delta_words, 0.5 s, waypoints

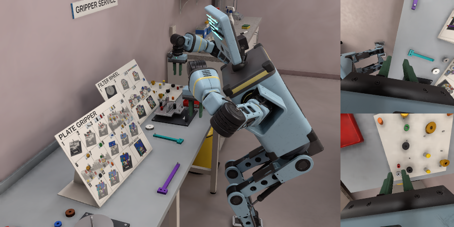R 37 705 1999, 0 100 -1, -94 0 34, 24. L 104 656 1323, 0 100 -1, -94 1 34, 32. Base. Camera 828, -1 44 90, 100 1 0

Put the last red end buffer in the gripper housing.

R right 4 down 62 away 16 tipaway 0 L near 1 B500500500
